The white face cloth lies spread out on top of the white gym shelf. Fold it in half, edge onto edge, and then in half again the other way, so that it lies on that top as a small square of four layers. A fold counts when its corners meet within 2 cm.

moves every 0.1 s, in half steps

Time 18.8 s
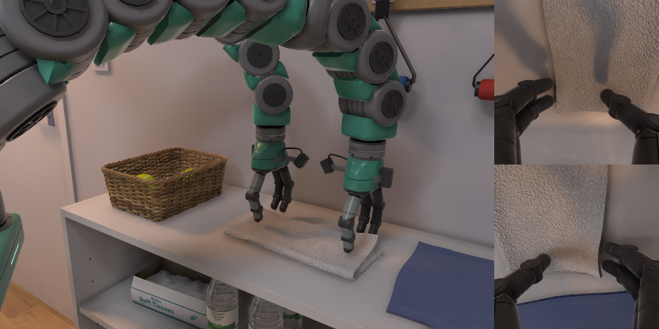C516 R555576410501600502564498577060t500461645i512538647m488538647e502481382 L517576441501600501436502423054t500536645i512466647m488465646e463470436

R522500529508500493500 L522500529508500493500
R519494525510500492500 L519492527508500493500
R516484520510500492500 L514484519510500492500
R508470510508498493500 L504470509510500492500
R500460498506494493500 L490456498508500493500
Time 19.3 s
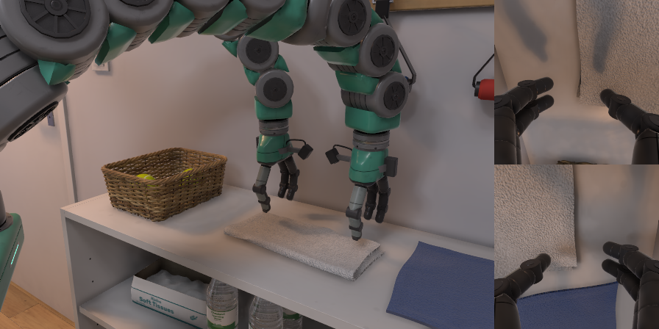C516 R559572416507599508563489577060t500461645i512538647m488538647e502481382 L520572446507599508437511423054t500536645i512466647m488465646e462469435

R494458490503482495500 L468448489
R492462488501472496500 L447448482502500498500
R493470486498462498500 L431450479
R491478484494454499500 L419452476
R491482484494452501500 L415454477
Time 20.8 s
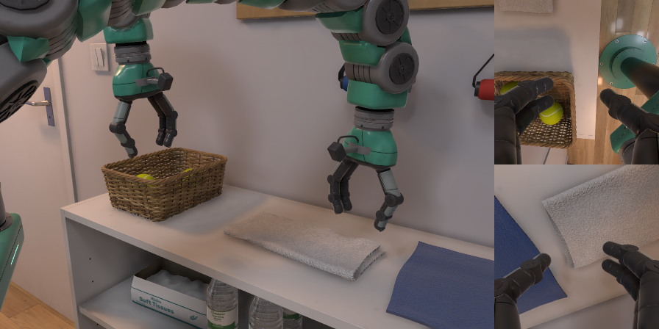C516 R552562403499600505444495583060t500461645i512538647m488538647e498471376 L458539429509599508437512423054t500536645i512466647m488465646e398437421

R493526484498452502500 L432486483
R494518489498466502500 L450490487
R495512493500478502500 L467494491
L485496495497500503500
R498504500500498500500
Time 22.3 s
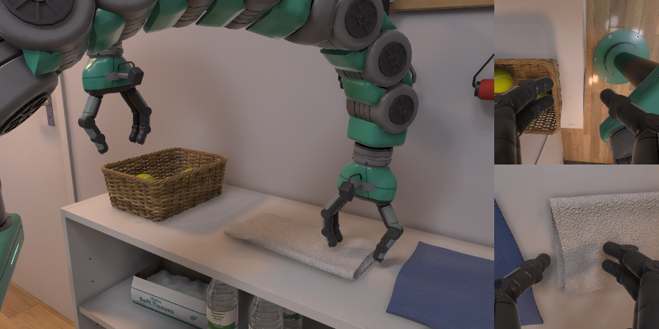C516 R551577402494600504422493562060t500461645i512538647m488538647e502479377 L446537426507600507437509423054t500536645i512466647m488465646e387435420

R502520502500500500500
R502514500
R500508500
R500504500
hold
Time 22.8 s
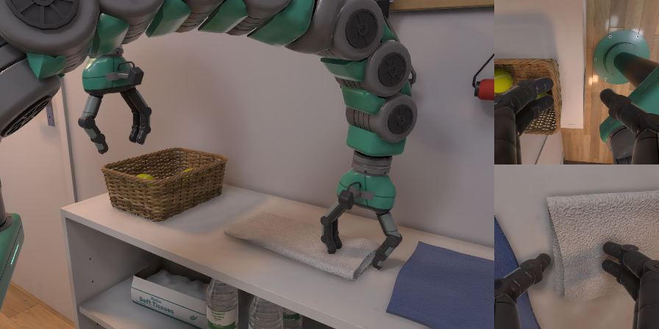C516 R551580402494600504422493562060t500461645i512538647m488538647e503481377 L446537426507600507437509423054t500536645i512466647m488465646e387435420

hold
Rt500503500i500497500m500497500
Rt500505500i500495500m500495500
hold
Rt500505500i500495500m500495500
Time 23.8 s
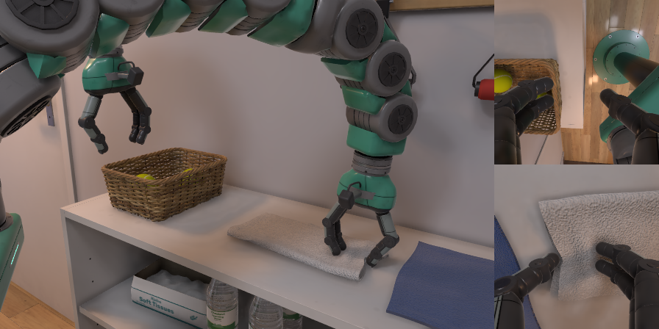C516 R551579402494600504422493562040t500472646i512529647m488529647e503481377 L446537426507600507437509423054t500536645i512466647m488465646e387435420

Rt500505500i500494500m500494500
Rt500505500i500494500m500494500
Rt500505500i500494500m500494500
Rt500505500i500494500m500494500
Rt500505500i500494500m500494500
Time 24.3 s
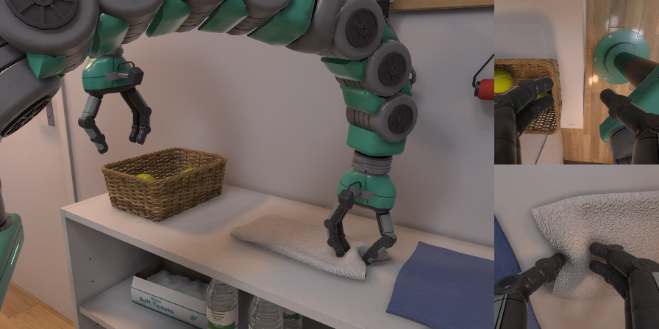C516 R551579402494600504422493562027t500478646i512523647m488522647e503481377 L446537426507600507437509423054t500536645i512466647m488465646e387435420

Rt500505500i500494500m500494500
Rt500505500i500494500m500494500
Rt500505500i500494500m500494500
Rt500505500i500494500m500494500
Rt500505500i500494500m500494500
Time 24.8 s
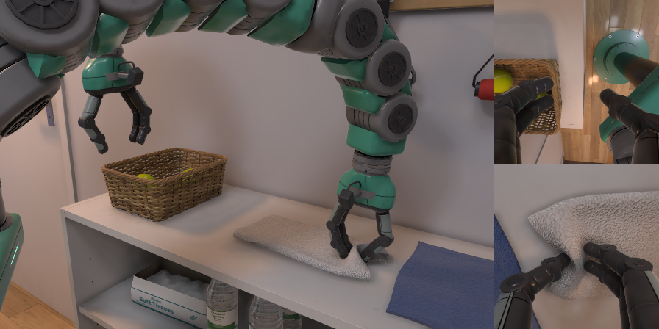C516 R551579402494600504422493562013t500485646i512515647m488515647e503481377 L446537426507600507437509423054t500536645i512466647m488465646e387435420

Rt500506499i500493499m500493499
Rt500506499i500493499m500493499
Rt500506499i500493499m500493499
Rt500501499i500493499
Rt500501499i500493499m500498499
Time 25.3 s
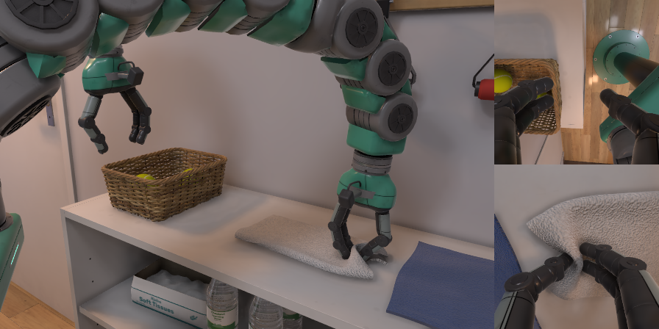C516 R551579402494600504422493562007t500487646i512511648m488511648e503481377 L446537426507600507437509423054t500536645i512466647m488465646e387435420

Rt500509496i500493497m500493497
Rt500522489i500484492m500483492
Rt500533481i500476486m500475487
Rt500532479i500474485m500474485
Rm500475486
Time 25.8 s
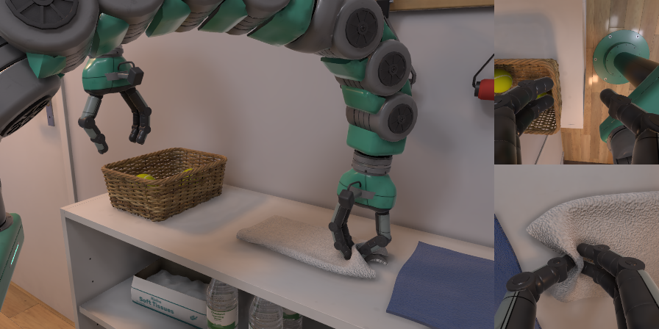C516 R551579402494600504422493562000t500493644i512508646m488508646e503481377 L446537426507600507437509423054t500536645i512466647m488465646e387435420

Ri500475486
R500502500
R498496502
R497490503
R494478507498500498500e482492506
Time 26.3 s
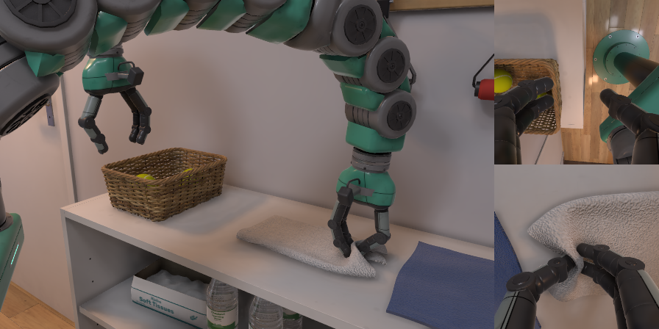C516 R551578402495600504422493562000t500493644i512508646m488508646e503480377 L446537426507600507437509423054t500536645i512466647m488465646e387435420

R490464508497500495500t500529481
R486456509495500495500
R481454514497500497500
R477456520497500497500
R473458523
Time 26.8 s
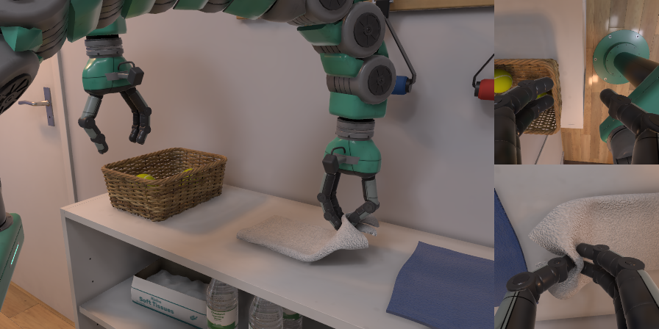C516 R546566406499600501422499563000t500493644i512508646m488508646e494473381 L446537426506600507437509423054t500536645i512466647m488465646e387435420

R465464527498500500500
R460472532
R460482532
R463490531500500500500
R472496525
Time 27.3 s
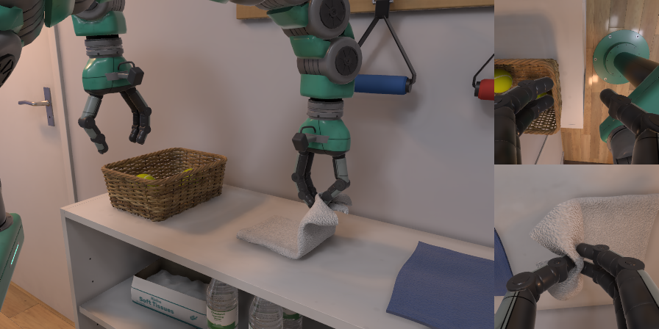C516 R536560413500600500422500562000t500493644i512508646m488507646e484467387 L446537426507600507437509423054t500536645i512466647m488465646e387435420

R482498515
R490500506
R498500502
hold
hold
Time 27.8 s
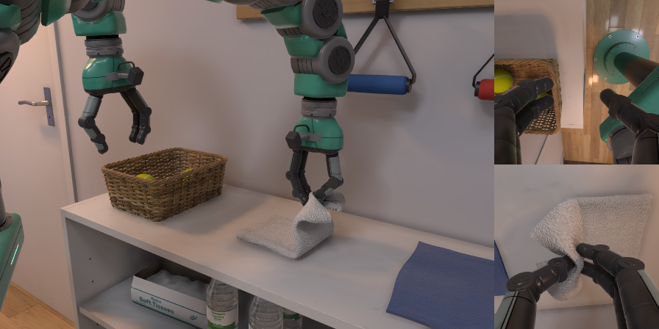C516 R534560416500600500422500562000t500493644i512508646m488507646e482467388 L446537426507600507437509423054t500536645i512466647m488465646e387435420

hold
R495504505
R490510510
R480520516
R473528523
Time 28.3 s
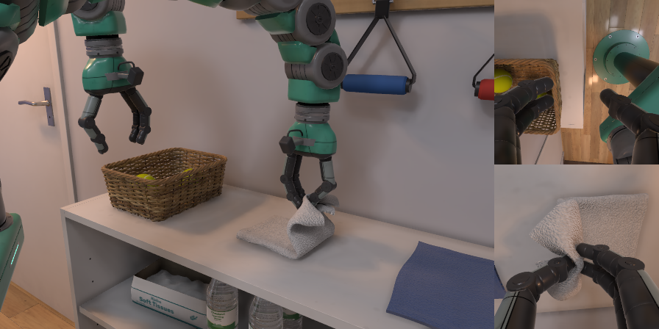C516 R532563418500600500422500563000t500493644i512508646m488507646e481468390 L446537426507600507437509423054t500536645i512466647m488465646e387435420

R470532526
R472532525
R477532520
R482530515
R490522508
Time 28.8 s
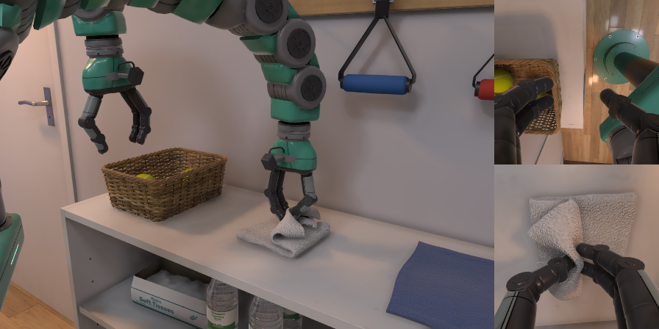C516 R525571423500600500422500562000t500493644i512508646m488507646e476471396 L446537426507600507437509423054t500536645i512466647m488465646e387435420

R495514505
hold
hold
hold
Rt500524484i500480489m500480489
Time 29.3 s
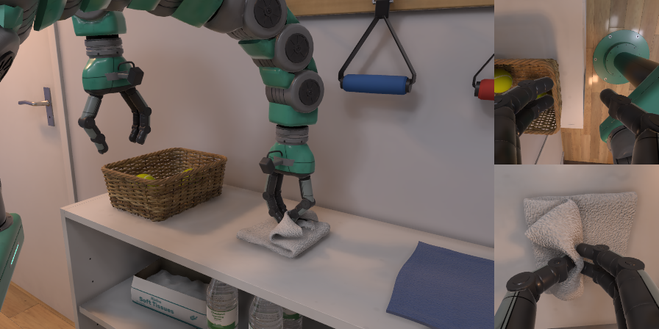C516 R524573424500600500422500562000t500493644i512508646m488507646e476472397 L446537426507600507437509423054t500536645i512466647m488465646e387435420

Rt500505495i500498497m500498497
Rt500481501i500519500m500519500
Rt500472502i500526501m500527501
Rt500469502i500529501m500529501
Rt500482501i500516501m500516501
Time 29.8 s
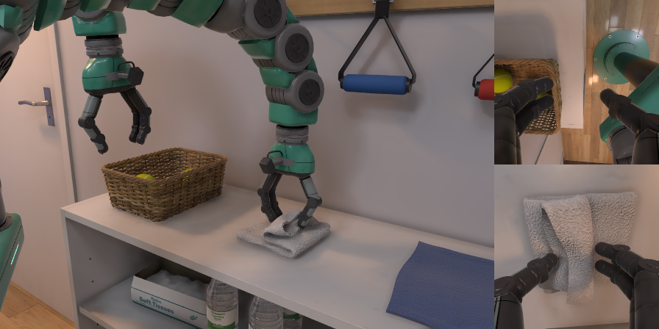C516 R524573424500600500422500562042t500470645i512529647m488529646e476472397 L446537426507600507437509423054t500536645i512466647m488465646e387435420

Rt500494500i500506500m500506500
Rt500501500
Ri500499500m500499500
hold
R498500502
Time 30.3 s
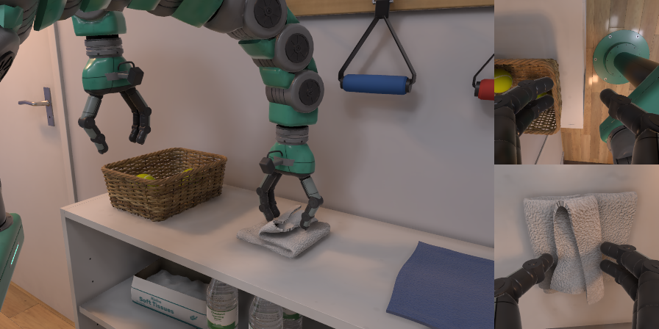C516 R524573424500600500422500562054t500464645i512535647m488535647e476472397 L446537426507600507437509423054t500536645i512466647m488465646e387435420

R495500505
R488500510
R482500515
R477498520
R473498523502500502500
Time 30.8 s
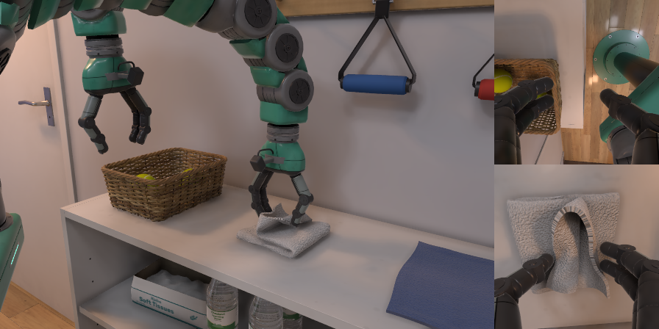C516 R520573427500600500422500563054t500464645i512535647m488535647e473472399 L446537426507600507437509423054t500536645i512466647m488465646e387435420

R470498524503500505500
R470500524505500507500
R470498524507500508500
R470496524507500508500
R469488520507500508500
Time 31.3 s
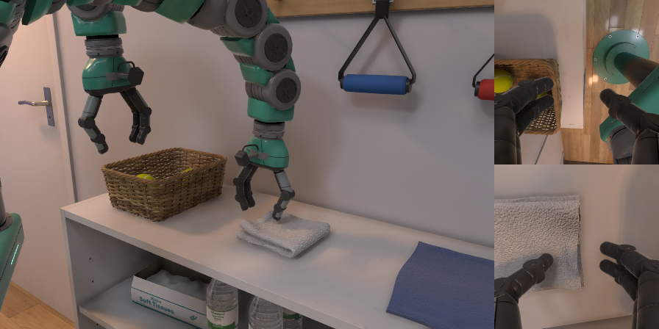C516 R511572434494600505422492562054t500464645i512535647m488535647e470470401 L446537426507600507437509423054t500536645i512466647m488465646e387435420

R464478513508500510500
R464474498506500510500
R465478480503500507500e472478486
R468492470e470484487
R477510473502500502500e482494490
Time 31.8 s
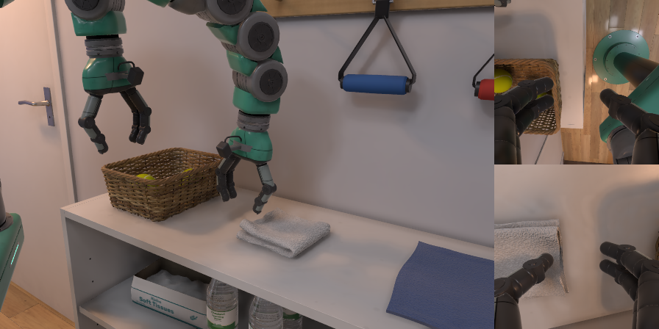C516 R503567432489599509423486562053t500464645i512535647m488535647e464465398 L446537426506600507437509423054t500536645i512466647m488465646e387435420

R486528481
R494540490
R498538498498500500500
R500528500
R500510500
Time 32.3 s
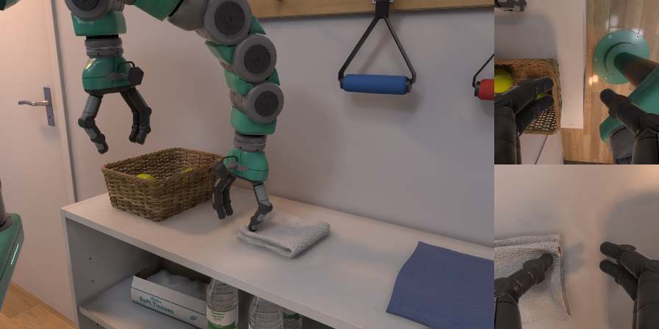C516 R501576429488599509423485562053t500464645i512535647m488535647e465468398 L446537426507600507437509423054t500536645i512466647m488465646e387435420

R500494500
R500476500
R500458498
R503444495
R508434492
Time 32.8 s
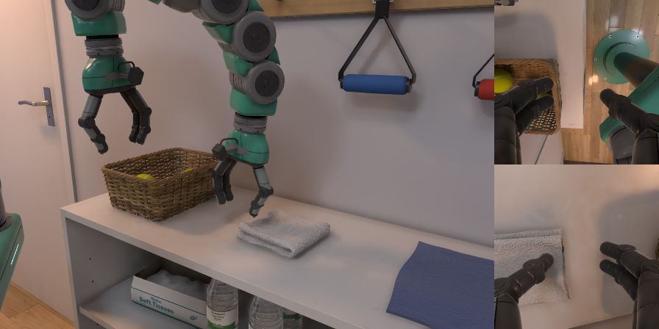C516 R501566428489599509423485562053t500465645i512535647m488535647e463464396 L446537426507600507437509423054t500536645i512466647m488465646e387435420

R514426483
R521422470498500500500
R523424460
R527426461498500498500
R522442466
